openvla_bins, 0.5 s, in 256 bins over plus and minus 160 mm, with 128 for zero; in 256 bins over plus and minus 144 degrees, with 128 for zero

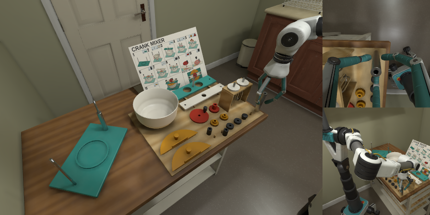R 456 -32 773, 5 71 70, 7 70 -71, 28, tips 0 -20 199, 18 10 199, -18 11 199. Base. Camera 616, -5 -72 -70

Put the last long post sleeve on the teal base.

128 129 129 128 128 128 23 128 128 128 127 127 128 129 127 128 128 128 128
